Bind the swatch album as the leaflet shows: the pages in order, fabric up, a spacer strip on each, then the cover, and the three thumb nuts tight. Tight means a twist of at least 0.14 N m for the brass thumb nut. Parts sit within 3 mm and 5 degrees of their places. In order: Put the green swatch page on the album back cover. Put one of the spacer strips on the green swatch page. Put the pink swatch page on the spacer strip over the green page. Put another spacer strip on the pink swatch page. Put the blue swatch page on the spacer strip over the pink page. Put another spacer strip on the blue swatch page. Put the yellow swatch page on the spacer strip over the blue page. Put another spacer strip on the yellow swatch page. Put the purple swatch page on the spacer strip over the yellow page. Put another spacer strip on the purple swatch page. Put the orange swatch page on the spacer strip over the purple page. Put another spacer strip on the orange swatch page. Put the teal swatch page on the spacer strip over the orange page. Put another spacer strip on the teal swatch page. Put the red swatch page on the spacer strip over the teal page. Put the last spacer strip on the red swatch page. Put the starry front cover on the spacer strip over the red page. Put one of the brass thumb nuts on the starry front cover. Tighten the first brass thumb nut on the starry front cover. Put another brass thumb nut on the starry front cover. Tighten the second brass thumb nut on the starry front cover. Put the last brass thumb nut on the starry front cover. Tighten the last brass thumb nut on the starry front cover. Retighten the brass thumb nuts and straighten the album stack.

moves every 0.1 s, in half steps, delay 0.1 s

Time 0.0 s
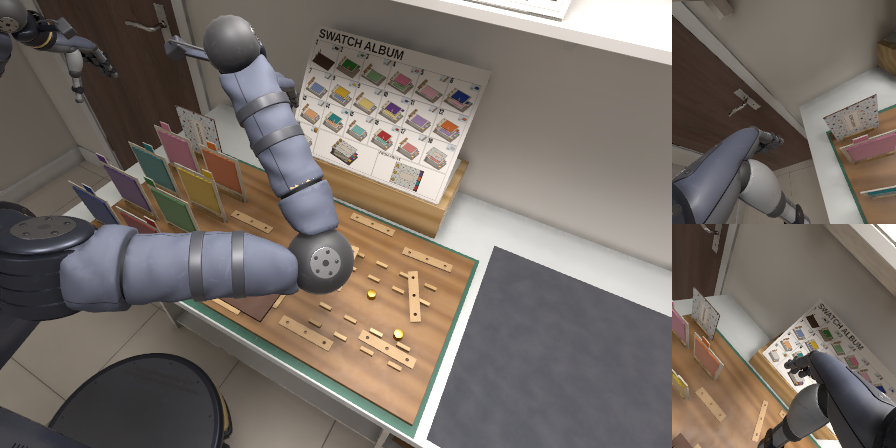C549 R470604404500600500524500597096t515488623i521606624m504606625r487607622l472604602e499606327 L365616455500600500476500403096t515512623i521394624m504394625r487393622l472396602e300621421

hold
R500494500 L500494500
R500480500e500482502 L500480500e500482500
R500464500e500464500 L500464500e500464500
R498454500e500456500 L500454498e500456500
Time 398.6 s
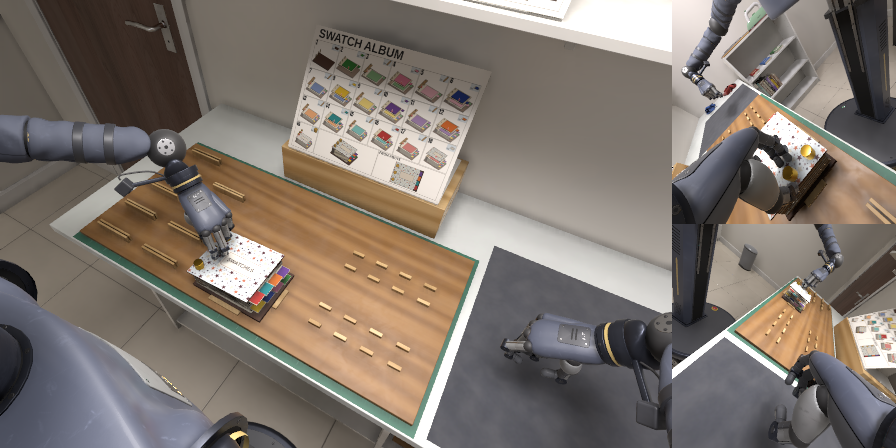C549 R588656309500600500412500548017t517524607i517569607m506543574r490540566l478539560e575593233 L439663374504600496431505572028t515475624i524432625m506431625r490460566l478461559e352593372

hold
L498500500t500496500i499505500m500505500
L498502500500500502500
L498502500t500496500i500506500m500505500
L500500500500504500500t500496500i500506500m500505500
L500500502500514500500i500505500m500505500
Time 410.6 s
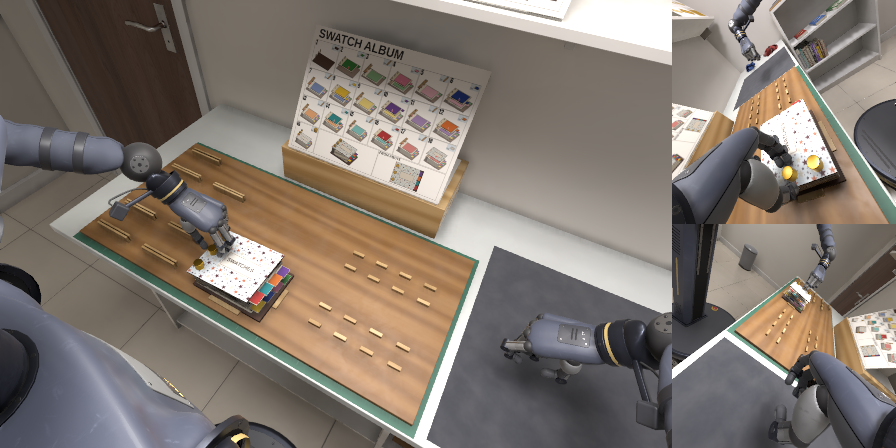C549 R588656309500600500412500548017t517524607i517569607m506543574r490540566l478539560e575595233 L439663374505600498405505532028t515475625i524432625m507432626r490460566l479461559e344587366

Lt500494500i500504500m500506500
L498500498500502500500t500495500i500504500m500506500
L500500500500514500500t500494499i500504500m500506499
L502500502500526500500t500500499i500505500m500506499
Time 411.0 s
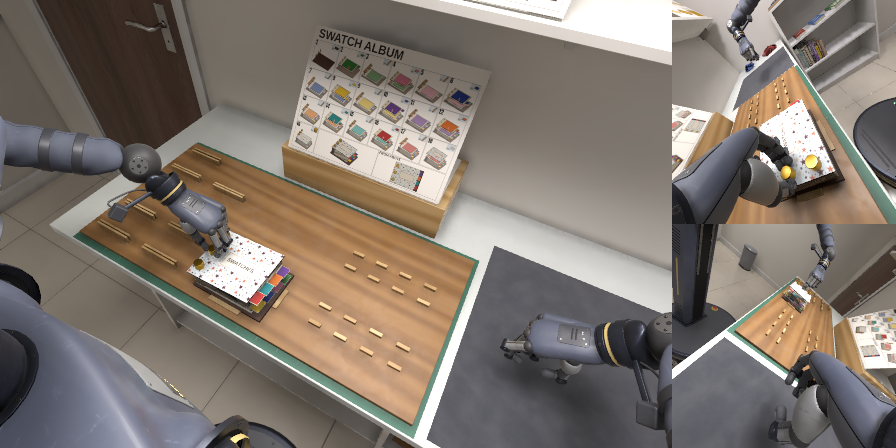C549 R588656309500600500412500548017t517524607i517569607m506543574r490540566l478539560e575595233 L439663374505600499407505536015t515468625i524438625m507439626r490460566l479461559e344587367

L502500500500534500500i500505500m500501499
L502500500500538500500i500505500
L500500502500540500500t500491498i500502499m499503498
L500500502500538500500t502480494i499506497m499509496r500500497l500499498
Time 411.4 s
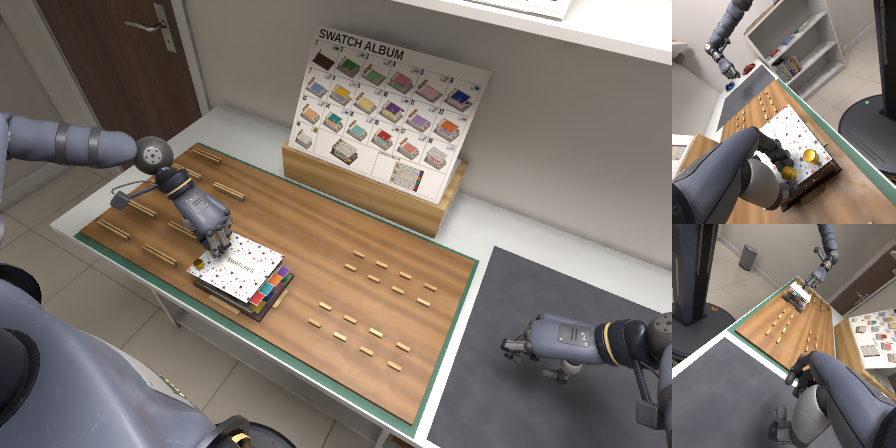C549 R588656309500600500412500548017t517524607i517569607m506543574r490540566l478539560e575595233 L439663374504600498418505557015t515470624i524441626m507440625r490460566l479461559e348588369

L500500500500524500500t502476492i498509496m499511496l501500497
Lr500500497l501500497
Lt500479492r500500497l501499498
Lt500476491i498511496m500511495l501500498
L500500498500502500500t500472488i497514495m500513494r500500497l500500498
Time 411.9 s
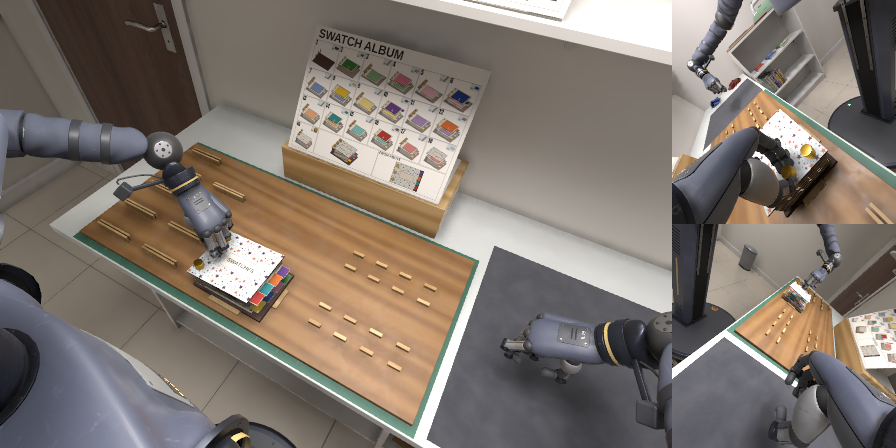C549 R588656309500600500412500548017t517524607i517569607m506543574r490540566l478539560e575595233 L439663374504600497427505568010t517467624i524441625m506442625r490460562l479460556e352589372

L500500498500514500500t500470487i497514494m500513493l500500498
L500500498500528500500r500499497l500500498
L500500498498534500500r500499497l500499498e532494518
L500498498500532502500
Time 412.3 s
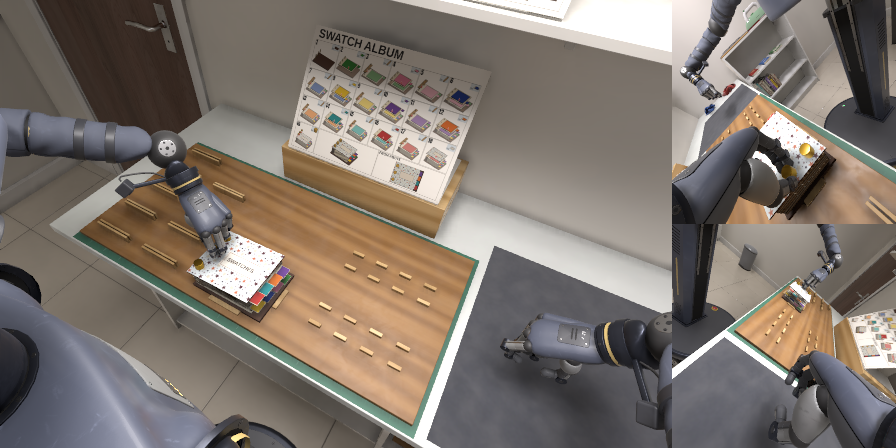C549 R588656309500600500412500548017t517524607i517569607m506543574r490540566l478539560e575595233 L439663374504600497434505575011t518467624i523441625m507442625r490460559l479460553e354590373

L500498498500520502500
L498498498500508500500t498470487m498512494r500499499l500499499
L498498498
hold
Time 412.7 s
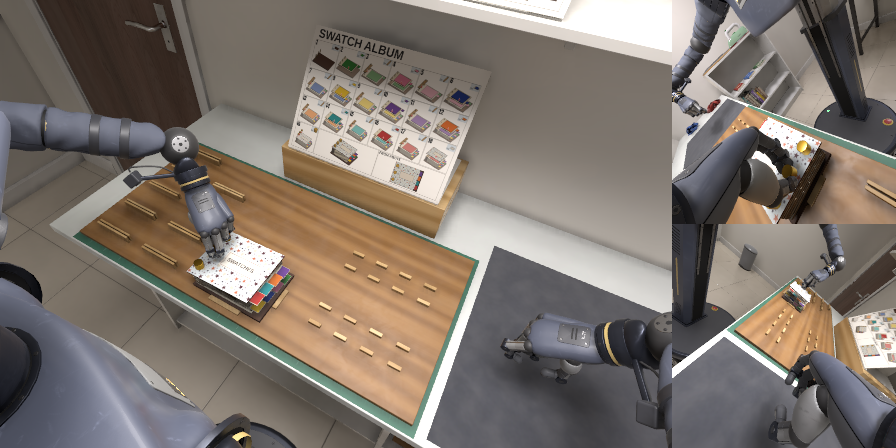C549 R588656309500600500412500548017t517524607i517569607m506543574r490540566l478539560e575595233 L439663374503600496447505584010t517467624i523440625m507443625r490459557l478459552e358589376

L500498498500502500500i498515494r499499499
L500498498500516500500
L500498498500528500500
L500500500500534500500
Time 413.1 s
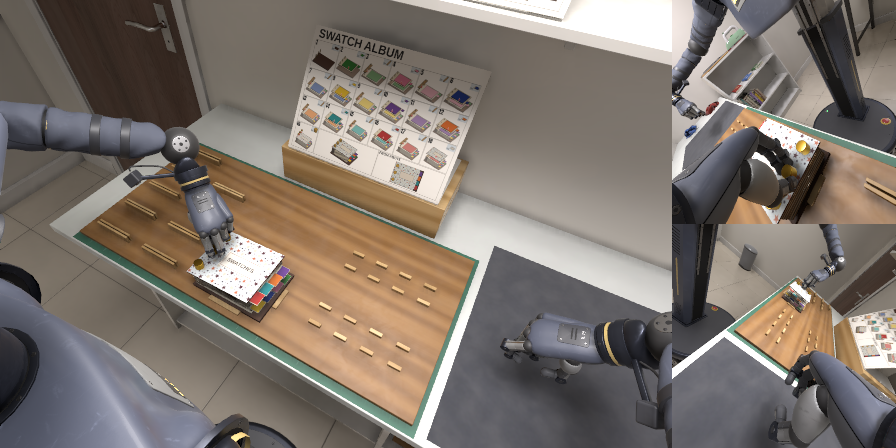C549 R588656309500600500412500548017t517524607i517569607m506543574r490540566l478539560e575595233 L439663374503600496451505587010t517467624i523440625m505444624r490458556l478459551e360589376

L500500500500532500500t497471487m501510495
L500498498500520502500
hold
L498498498500502500500
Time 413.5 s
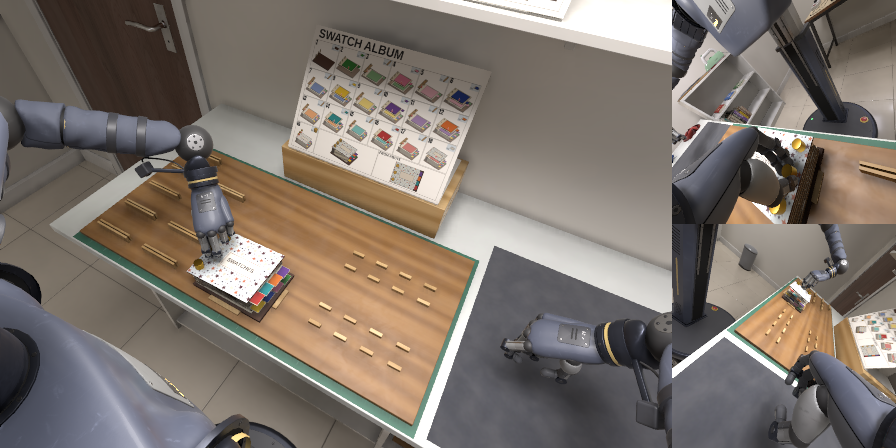C549 R588656309500600500412500548017t517524607i517569607m506543574r490540566l478539560e575595233 L440664374502600495470505595009t518466624i524439625m506445624r489458556l478459551e365590379

L496498497t495471487i497517493m500508496
hold
L496498497500502502500
L498498498500510502500
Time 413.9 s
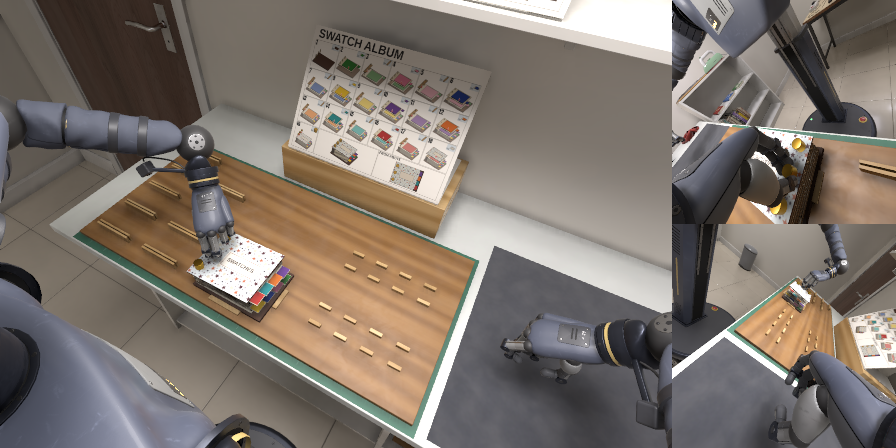C549 R588656309500600500412500548017t517524607i517569607m506543574r490540566l478539560e575595233 L440664374502600495470506595009t518466624i523439625m506445624r489458556l478459551e365590379

L498498498500520500500t494471487
L498498498500526500500
L498498498502526502500
L498498498502516502500
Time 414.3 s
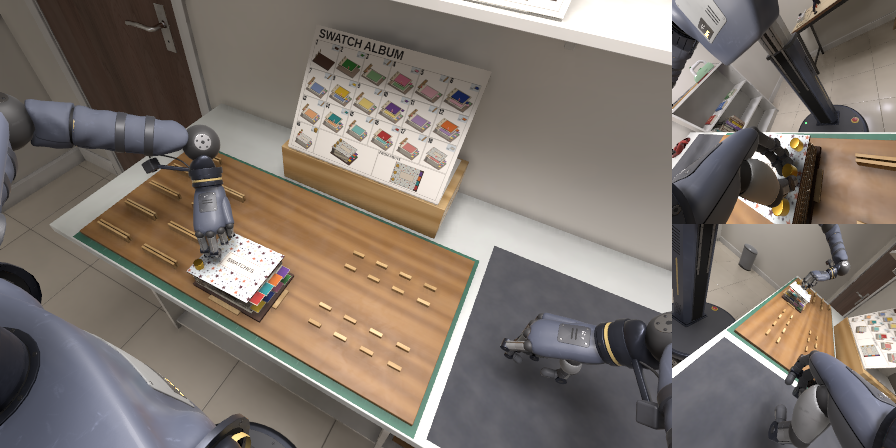C549 R588656309500600500412500548017t517524607i517569607m506543574r490540566l478539560e575595233 L440664374502600494482506598009t518466624i523439625m506445624r489458556l478459551e369590380

Lt507474488i498515495m499512494r500499500
L496498499500500500500t513481492
L495498505i498513495
L495500507500502500500t512487495i498513495m499513493
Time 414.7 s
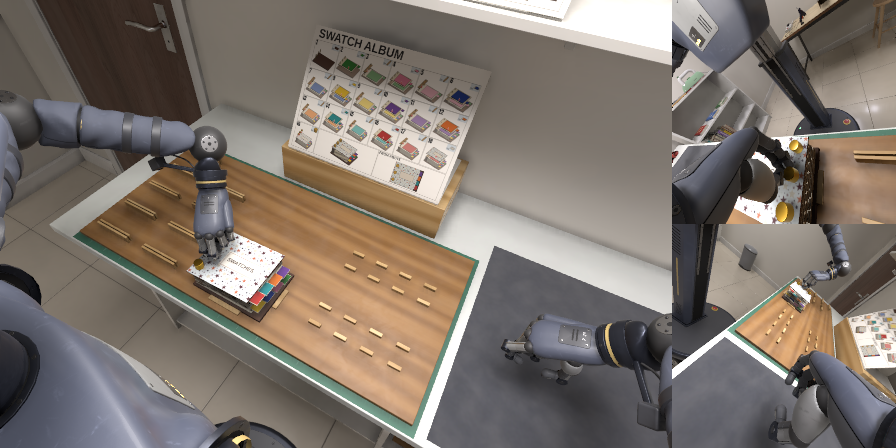C549 R588656309500600500412500548017t517524607i517569607m506543574r490540566l479539560e575595233 L440663373501600495490505599000t505449617i523444624m506446624r489457556l478459551e371591381

L497500508502514500500t512487495m499515493e510492503
L497500506502526500500t512487494i497514494e523490507
L497500506502532500500t511487495m498516492
L497502506500532500500t511486494i497513494
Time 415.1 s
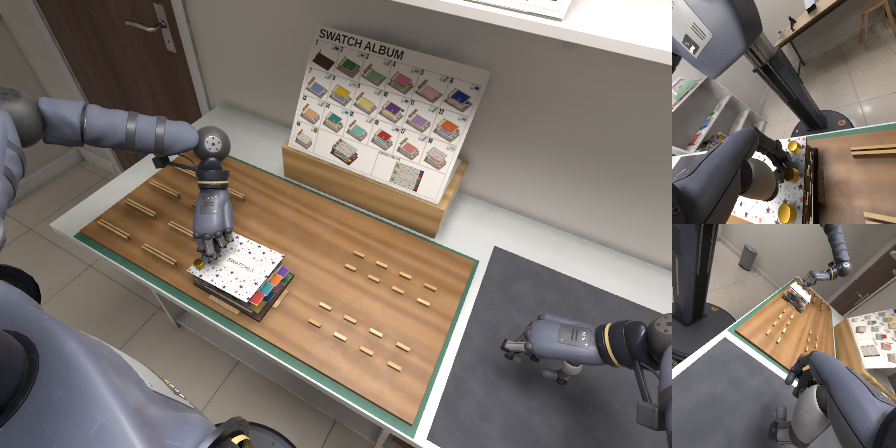C549 R588656309500600500412500548017t517524607i517569607m506543574r490540566l479539560e575595233 L440663373500600494503506600000t507448618i523446624m508445626r489457556l478459551e375590382

L497502508500520500500m497517491
Li498513495
hold
Lt510486493m497518490
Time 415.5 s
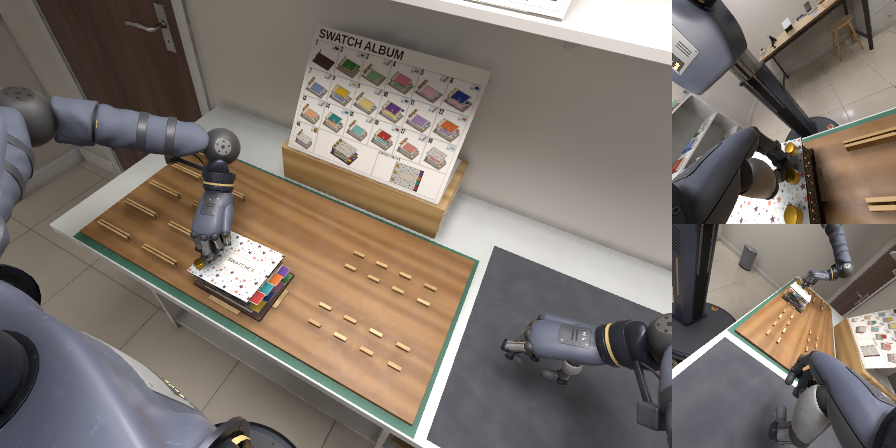C549 R588656309500600500412500548017t517524607i517569607m506543574r490540566l479539560e575595233 L440663373500600494516506599000t508447618i522447624m508444627r489457556l478459551e377590382

L500502502500500500500i498514494
L500502502
Lt508486493
hold
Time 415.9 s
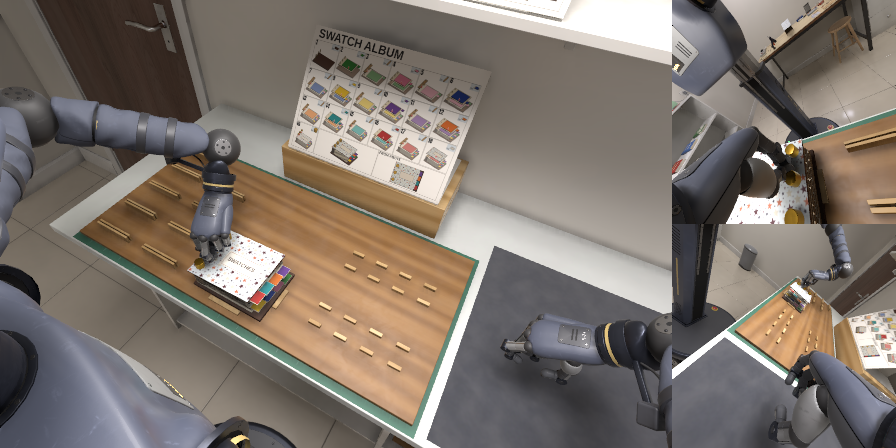C549 R588656309500600500412500548017t517524607i517569607m506543574r490540566l479539560e575595233 L440663372500600493516507598000t512446618i522452623m509445627r489457556l478459551e377590382

Lm495518490
L501500508502494500500t506488494i499507497
L498502512504480501500t504499499i500499500m496510494r500502502l500501501
L498502514504470501500t502518505i502487502m497496498r500501503l501502505
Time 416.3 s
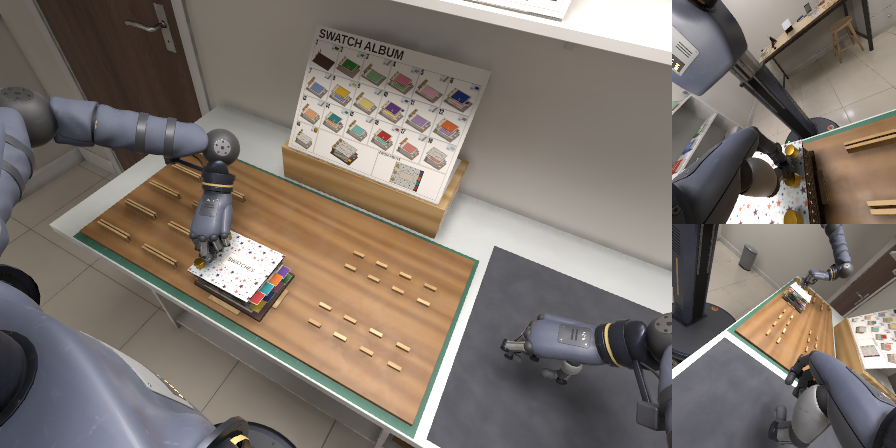C549 R588656309500600500412500548017t517524607i517569607m506543574r490540566l479539560e575595233 L440663372499600494513506599000t513446618i523452623m510444627r489457556l478459551e375590382

L498502514502480500500t502528506i501485502m498490498r500501507l500501504
Lt502533508i501484502m500489499r500500507l500501505
L498496512t502538508i501489501m499492499r500501503
L498492516t502542508i500492501m499496500r500500502
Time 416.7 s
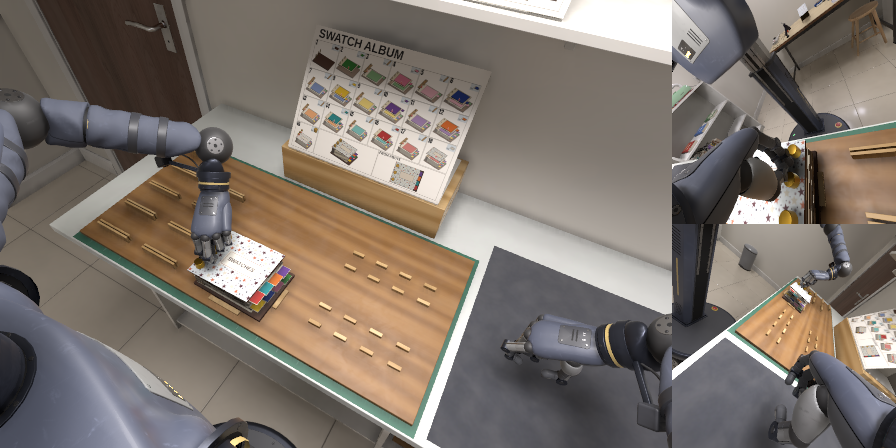C549 R588656309500600500412500548017t517524607i517569607m506543574r490540566l479539560e575595233 L440663372500600494503506600000t514448616i524439625m507435625r490458562l478460556e374590382

L496488518t502545507i500492501l500500502
L496484518t501543505i500493501r500500502
L498480514t501535502i500499500
L500480512t501528500i500501500r500501501l501500501
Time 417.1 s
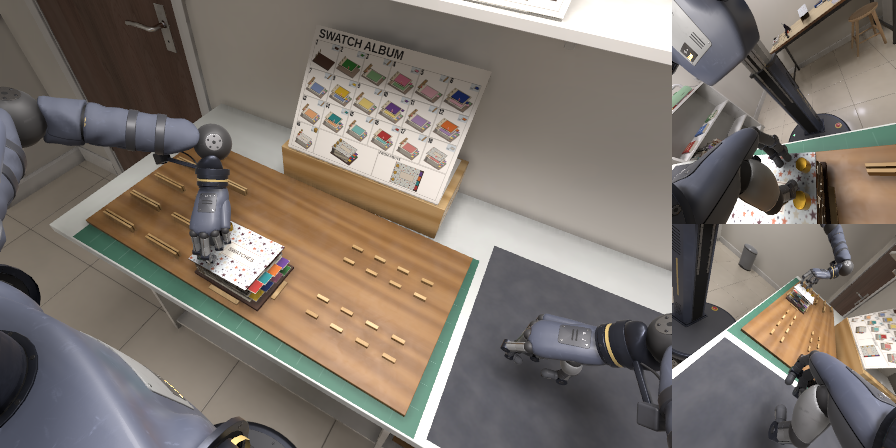C549 R588656309500600500412500548017t517524607i517569607m506543574r490540566l479539560e575595233 L439661372500600494503506600029t516475623i523430625m506431625r490458565l478461559e373589381

Lt502523500i500502500
L499498508t501512499
Lt498491501
Lt498478501
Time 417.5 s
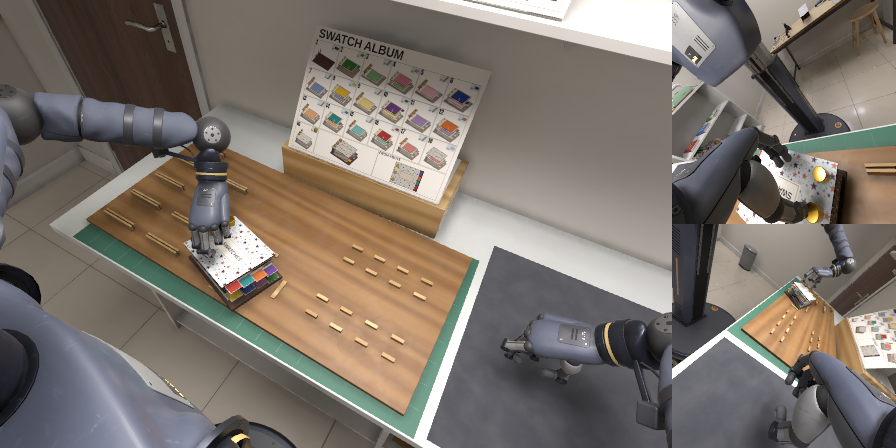C549 R588656309500600500412500548017t517524607i517569607m506543574r490540566l479539560e575595233 L439658374500600495502505600054t517500624i523431625m506431625r490459566l479461560e372588381

Lt498476500
Lt499479499
Lt500491499
Lt500508500i500490500m500490500
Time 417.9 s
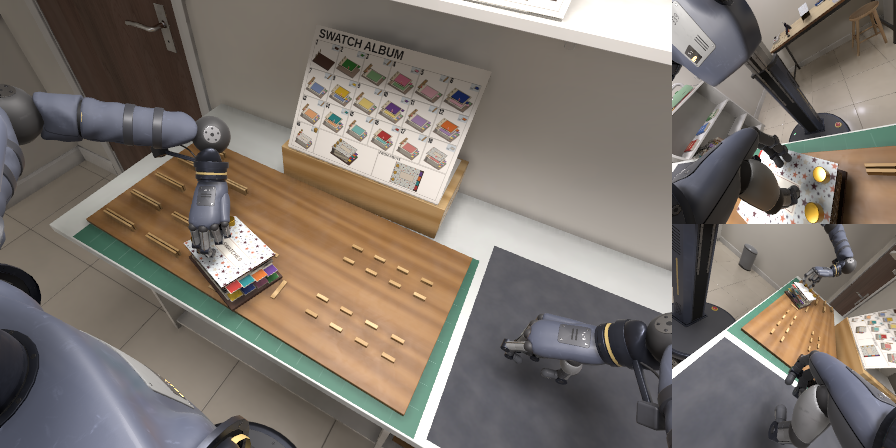C549 R588656309500600500412500548017t517524607i517569607m506543574r490540566l479539560e575595233 L439658374500600495502505600030t515476625i523432625m506431625r490459566l479461560e372588381

L500494500t500520500i500482500m500482500
L500488500t500520500i500482500m500482500
L500484500e498488500
L500482502e500488502
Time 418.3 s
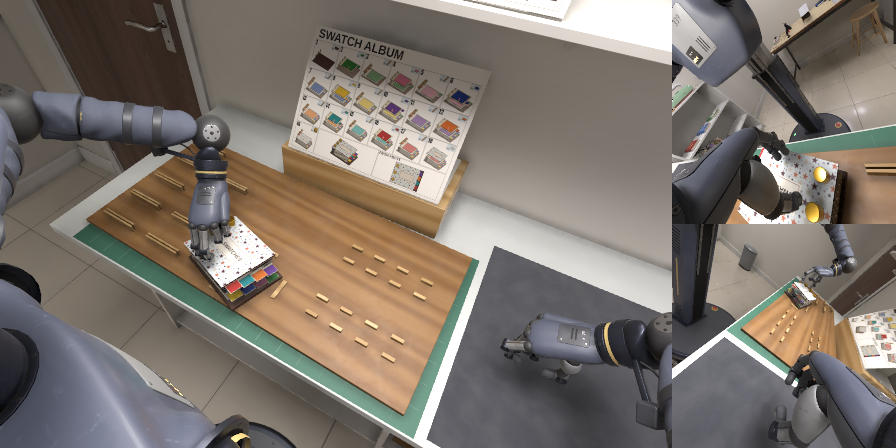C549 R588656309500600500412500548017t517524607i517569607m506543574r490540566l479539560e575595233 L439657374500600495502505600059t515490625i523416626m506415625r490459566l479461560e372588381

L501482504500502500500e502490500
L503486508500510500500e512496504
L504494515500520500500e523498507
L504502519500528500500e535500509
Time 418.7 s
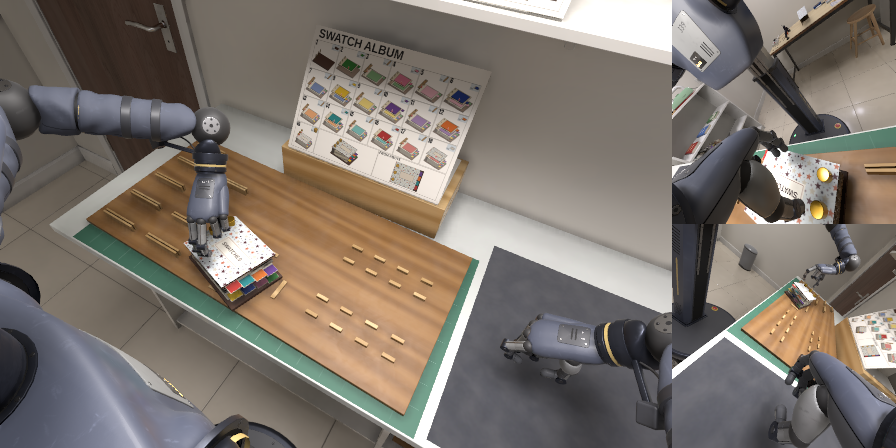C549 R588656309500600500412500548017t517524607i517569607m506543574r490540566l479539560e575595233 L440653375500600495505505600069t515495624i524412626m506411625r490459566l479461560e373586381

L503504523500532500500e539500509
L502504527502534500500e539500509
L504502527502536500500e541500508
L505502525502536500500e539500507
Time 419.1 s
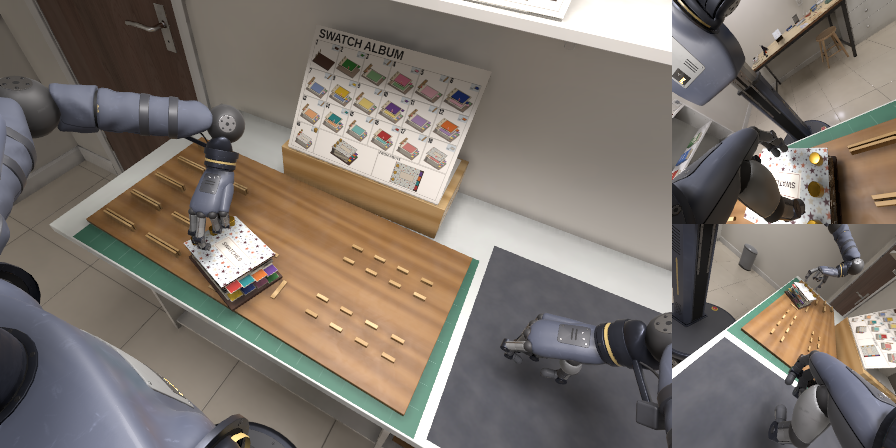C549 R588656309500600500412500548017t517524607i517569607m506543574r490540566l479539560e575594233 L440654380499600495528505596069t515495624i524412626m506411625r490459566l479461560e380586383

L503502525502534502500e538500505
L503502523502534502500e534498505
L503502523500536500500e532496502
L503502523500534500500
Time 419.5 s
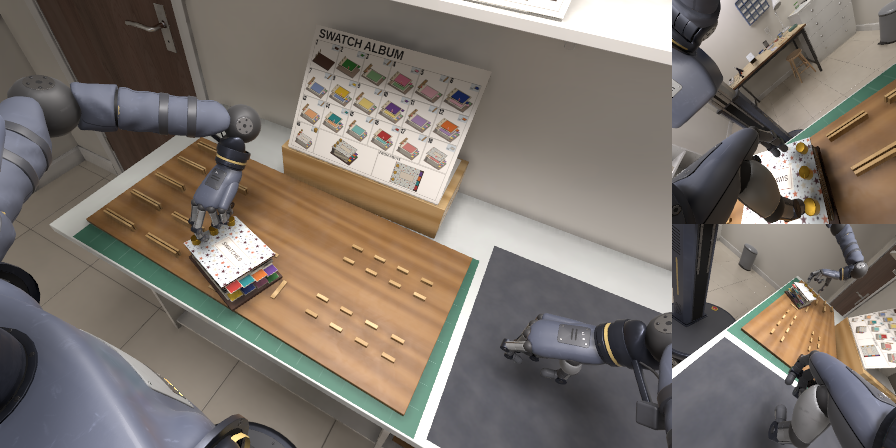C549 R588656309500600500412500548017t517524607i517569607m506543574r490540566l479539560e575594233 L441654385497600496552505585069t515495624i524412626m506411625r490459566l479461560e388586384

L503502523502532500500
L504504517502526500500
L503508510502516500500
L501508506500508500500
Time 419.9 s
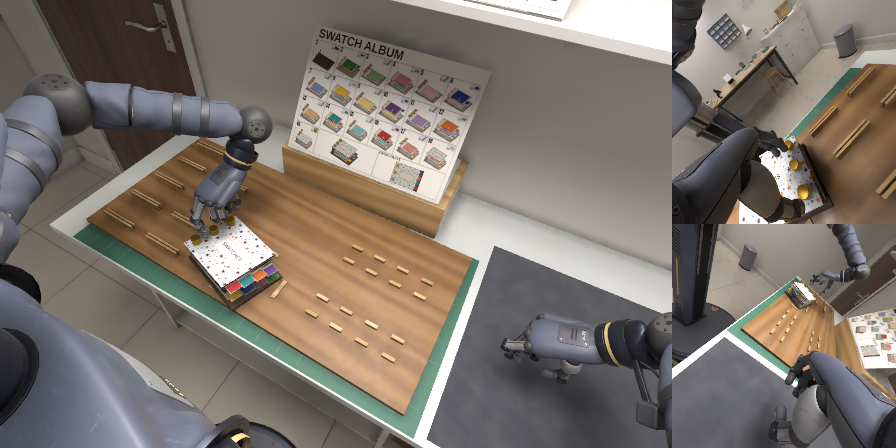C549 R588656309500600500412500548017t517524607i517569607m506543574r490540566l479539560e575595233 L442655390496600498572504570069t515495624i524412626m506411625r490459566l479461560e394585385

hold
hold
L500500500502500500500
hold
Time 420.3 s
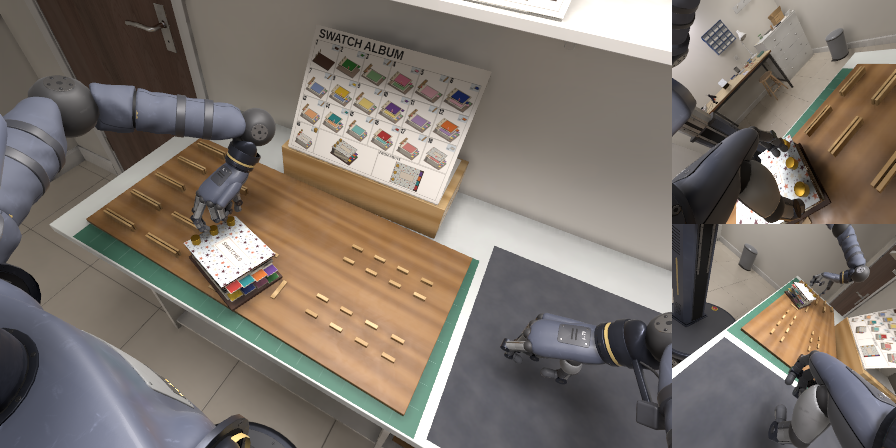C549 R588656309500600500412500548017t517524607i517569607m506543574r490540566l479539560e575595233 L442656391496600497573504568069t515495624i524412626m506411625r490459566l479461560e394586385

hold
L498506500
L498514500
L498520500
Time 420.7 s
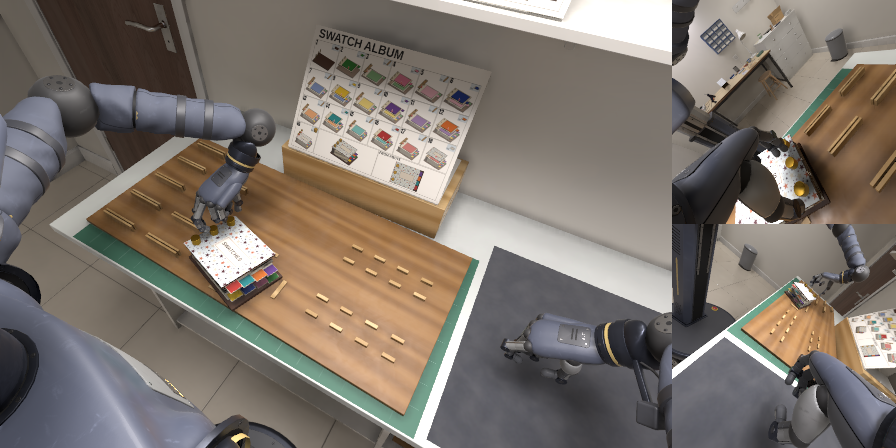C549 R588656309500600500412500548017t517524607i517569607m506543574r490540566l479539560e575595233 L442656391496600498573504568069t515495624i524412626m506411625r490459566l479461560e394586385

L498520500
L498516500
L500512500
L500508500
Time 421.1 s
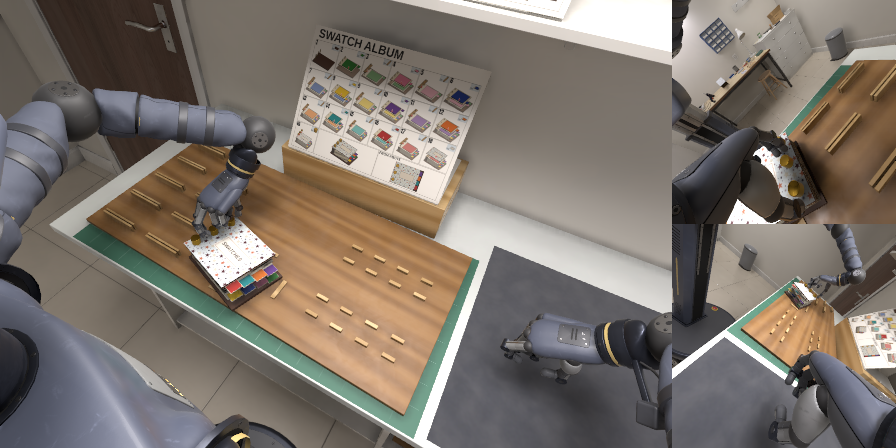C549 R588656309500600500412500548017t517524607i517569607m506543574r490540566l479539560e575595233 L441660391496600498573504568069t515495624i524412626m506411625r490459566l479461560e395588385

L500506500
hold
hold
hold
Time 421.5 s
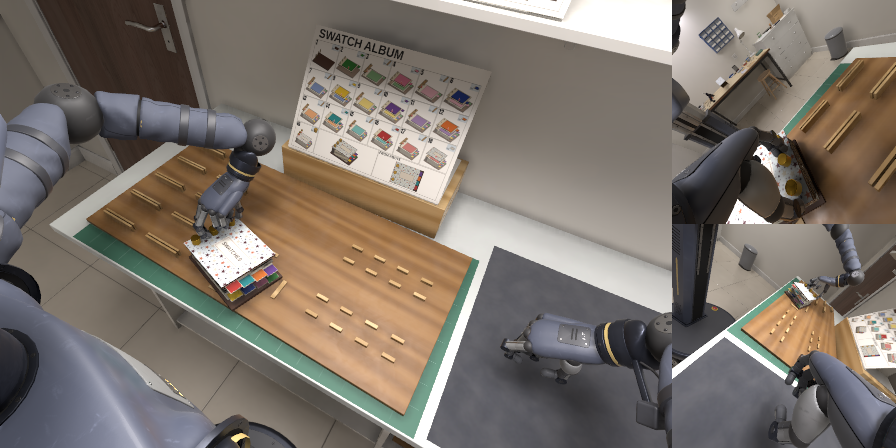C549 R588656309500600500412500548017t517524607i517569607m506543574r490540566l479539560e575595233 L441662391496600498573504568069t515495624i524412626m506411625r490459566l479461560e395589385

L498502500t500494500i500504500m500505500
L498504500
Li500504500m500505500
Lt500496500i500505500m500505500
Lt500496500m500505500
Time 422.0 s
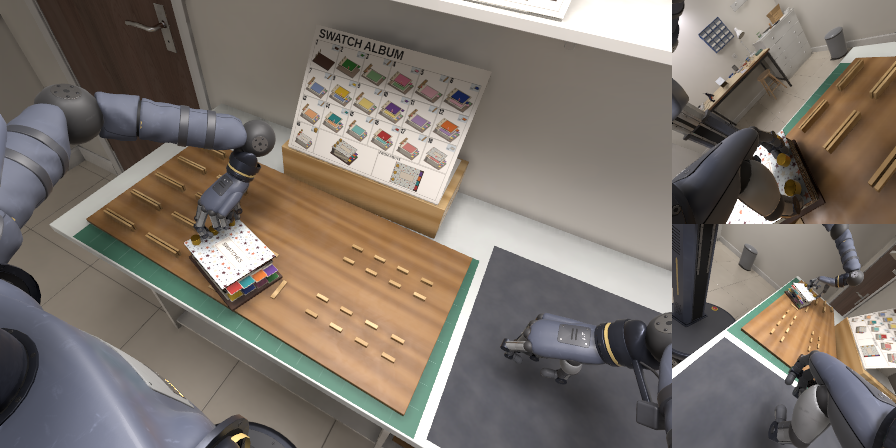C549 R588656309500600500412500548017t517524607i517569607m506543574r490540566l478539560e575595233 L441662391496600498573504568059t515490624i524416626m506416625r490459566l479461560e395589385

Lt500496500i500505500m500505500
Lt500496500i500505500m501505500
Lt500495500i500505500m501505500
Li499506500m501505500
Li499506500m501505500
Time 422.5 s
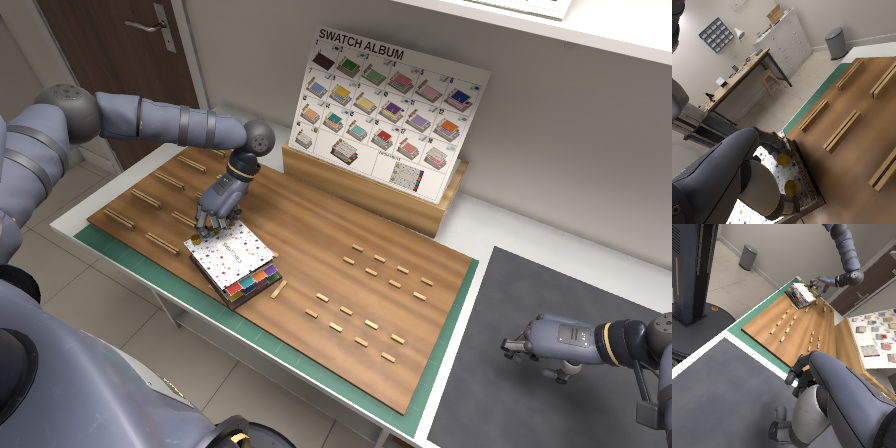C549 R588656309500600500412500548017t517524607i517569607m506543574r490540566l478539560e575595233 L441662391496600498573504568053t515489625i525421626m506420626r490459566l478461560e395589385

Li499506500m501501500
L500500500500500500500t501495500i498502500
Lt502497500i498503499m500502499
Lt503493500i498506499m500506499r500500499l500500499
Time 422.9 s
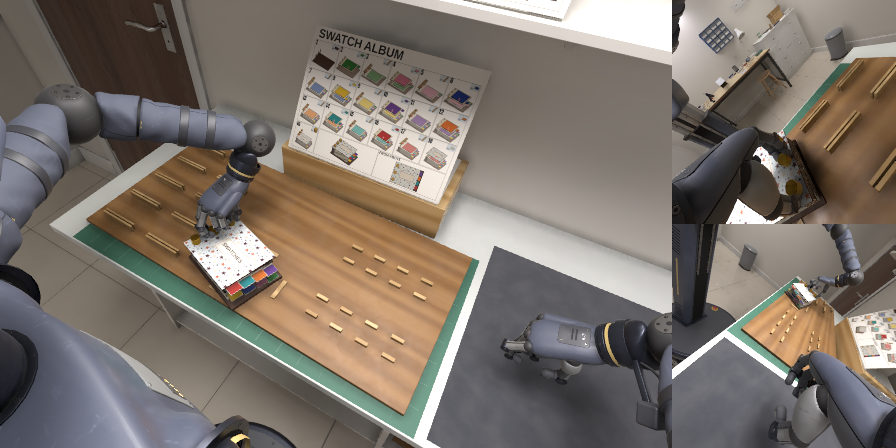C549 R588656309500600500412500548017t517524607i517569607m506543574r490540566l478539560e575595233 L441662391496600498573504568052t513488625i526423626m506420626r490459566l478461560e395589385

L500500502500500500500t503487499i498509499m500508499r500500497l501500497
Lt503484498i498510498m501509498
Lt504485498i497510498m501508498r500500497l501499497
Lt503499500i498501500m501500500r500500503l500500502
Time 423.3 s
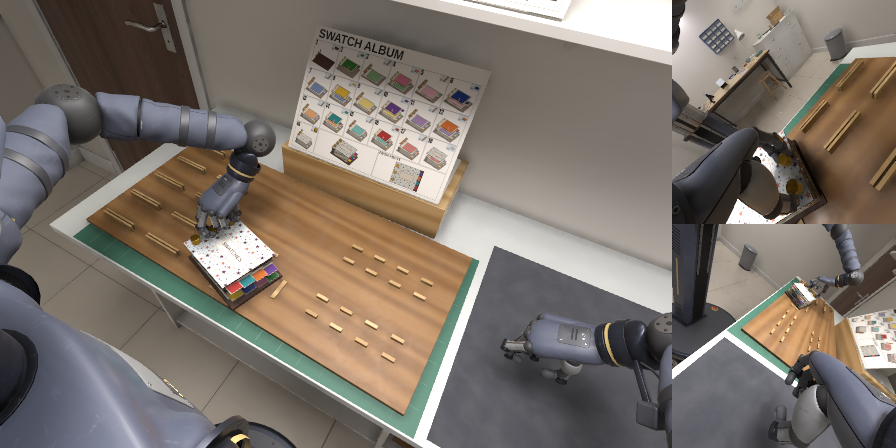C549 R588656309500600500412500548017t517524607i517569607m506543574r490540566l478539560e575595233 L441662391496600498574505568047t512485624i526424626m505423625r490459563l479461557e395589385

L500500502t504495500i498504500m501502500r500500503
Lt505489499i498508499m501505499r500499500l501500500
Lt504483498i498511499m501508498r500500497l501500497
Lr500500497
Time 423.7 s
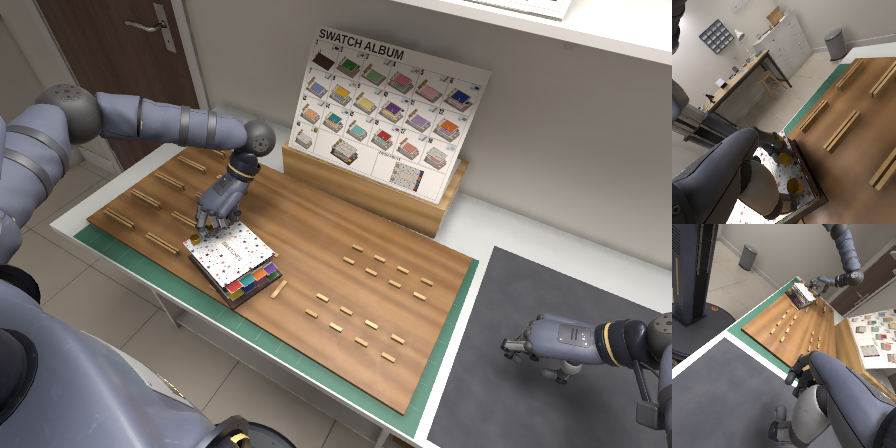C549 R588656309500600500412500548017t517524607i517569607m506543574r490540566l478539560e575595233 L441662391496600498574505568047t512484624i526422626m505423625r490459565l479461559e395589385

Lr500500497l501500498
Lt505487498i497512498m501508498r500500497l500500498
Lm501507499l500500498
Lt506487498i497512498m501504499r500499497l500500498
